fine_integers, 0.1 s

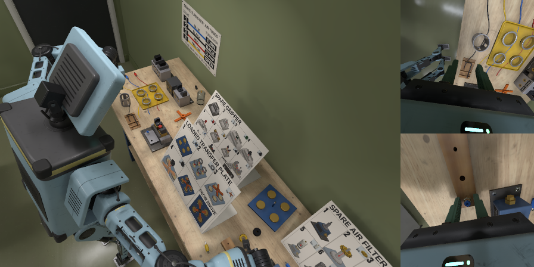R 286 -748 36, 1 0 -100, 98 -20 1, 29. L 401 325 172, 1 0 -100, 98 -21 1, 41. Base. Camera -39 -719 1170, 45 42 -79, 73 -68 6
28569,-74798,3571,24352,19803,105,2923,40081,32521,17199,24395,19671,37,4145,0,0,0

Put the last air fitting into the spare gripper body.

28569,-74798,3571,24353,19805,100,23,40082,32521,17195,24382,19656,9,4145,-4,-10,2
